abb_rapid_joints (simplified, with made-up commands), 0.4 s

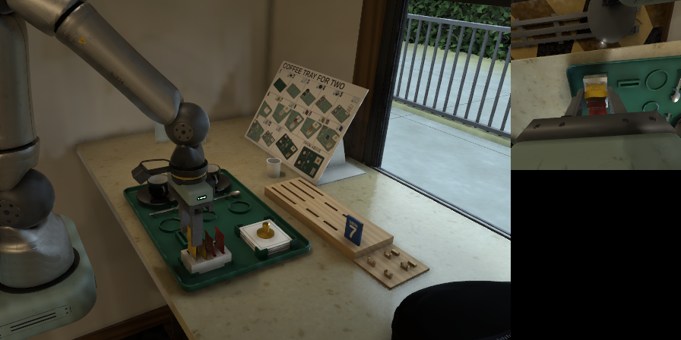R joints 30 -1 -2 134 0 46 -32, 311 -170 87, 0 0 -100, 1 100 0, 41. Torso joints 521. Base. Camera 39 -835 566, 48 77 -43, 86 -51 3
MoveAbsJ [30.1,-0.7,-2.1,134.4,0.2,46.2,-31.8], v10, fine, tool0;
g_MoveTo 41.2;
Set_torso [521.2];
Set_base [0.0,0.0,0.0];

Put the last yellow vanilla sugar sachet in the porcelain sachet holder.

MoveAbsJ [30.0,0.3,-2.1,135.2,0.3,44.4,-31.9], v30, fine, tool0;
g_MoveTo 35.1;
Set_base [0.0,-0.2,0.0];
